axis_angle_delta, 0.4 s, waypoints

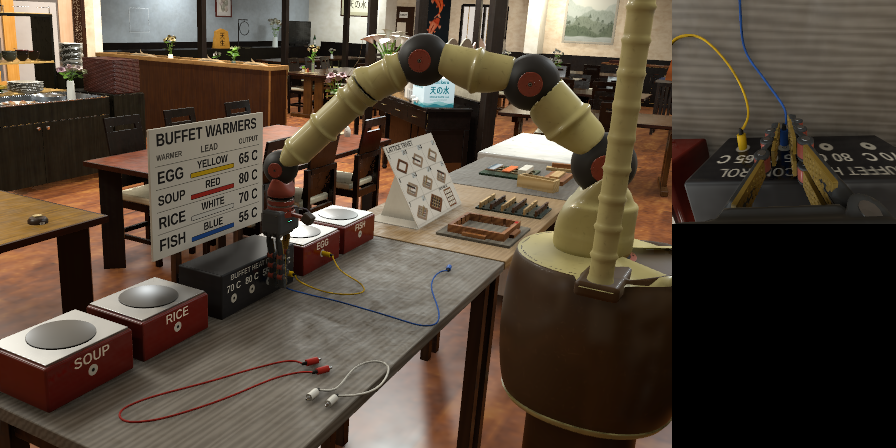R 715 192 57, -1 0 -100, -6 100 0, 12. Base. Camera -243 1490 674, 50 -82 -28, -84 -54 4

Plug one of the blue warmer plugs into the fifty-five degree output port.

position: 0.5 0.0 0.1; rotation: 0.40 -0.91 0.04 0.8; gripper: 0.0
